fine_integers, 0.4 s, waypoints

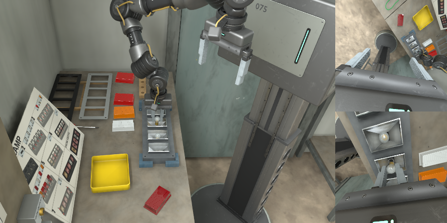R 206 -367 75, 0 0 -100, 76 -65 0, 24. L 314 -40 541, 0 0 -100, 0 -100 0, 110. Base. Camera 890 315 967, -55 -51 -66, -71 70 6
20618,-36729,7492,-28526,-13077,13,2357,31383,-3989,54130,-31404,-7,2,11000,0,0,0

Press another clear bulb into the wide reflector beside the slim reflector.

20633,-36691,7272,-28458,-13055,98,1739,31416,-3958,54120,-31408,-9,5,11000,-1,-6,3
